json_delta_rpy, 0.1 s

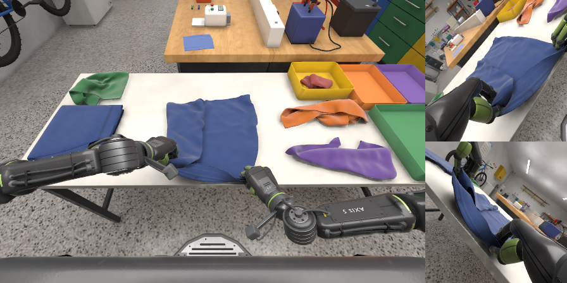R 331 -109 32, 40 17 -90, 83 36 43, 0, tips 17 42 123, 21 58 126, 4 55 125, -13 50 122, -27 53 109. L 367 135 88, -1 1 -100, -93 38 1, 0, tips 17 -42 123, 21 -58 125, 4 -55 124, -13 -52 122, -28 -55 109. Base. Head 0 55. Camera 94 0 598, 57 0 -82, 0 -100 0

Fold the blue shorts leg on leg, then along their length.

{"right": {"position": {"x": -0.5, "y": -0.1, "z": -0.5}, "rotation": {"roll": 0.6, "pitch": -1.7, "yaw": -0.7}}, "left": {"position": {"x": -1.0, "y": -5.2, "z": 3.1}, "rotation": {"roll": 0.4, "pitch": 1.3, "yaw": -0.4}}}
